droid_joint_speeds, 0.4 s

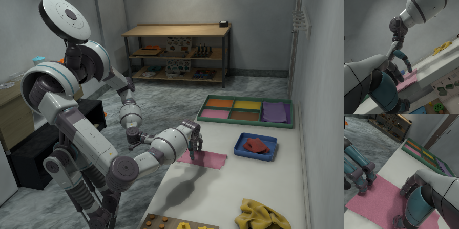R joints 65 24 -73 95 65 -57 -18, 601 132 37, 0 0 -100, 17 98 0, 59, tips 21 18 153, 30 98 155, 6 98 155. L joints 18 55 -66 125 -67 -60 104, 458 149 12, 70 -10 -71, -70 10 -70, 50, tips 22 -23 153, 30 -93 154, 6 -93 155. Torso joints 531. Base. Camera 842 -1306 1024, -21 87 -45, 98 20 -7

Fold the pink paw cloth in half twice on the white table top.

[-0.03, -0.02, -0.02, -0.06, -0.02, 0.03, -0.04, 0.50, 0.000, 0.000, 0.000, 0.000, 0.000, 0.000, 0.000, 0.000, 0.000, 0.00, 0.00, 0.00, 0.00, 0.00, 0.00, 0.00, 0.58, 0.000, 0.000, 0.000, 0.000, 0.000, 0.000, 0.000, 0.000, 0.000, 0.000, 0.000, 0.000, 0.000]
